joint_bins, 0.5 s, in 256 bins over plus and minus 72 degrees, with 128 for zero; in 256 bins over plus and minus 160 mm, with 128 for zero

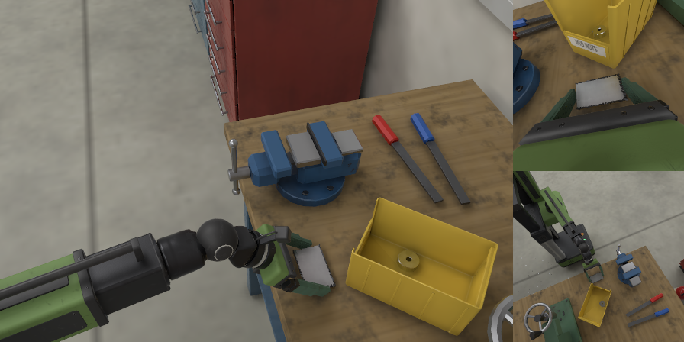R joints 80 89 -11 -43 15, 160 -788 897, 0 -74 -67, -100 0 0, 101. Torso joints 569. Camera -307 -556 1776, 64 -16 -75, -25 -97 -1

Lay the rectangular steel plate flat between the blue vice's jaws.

128 129 128 128 128 199 141
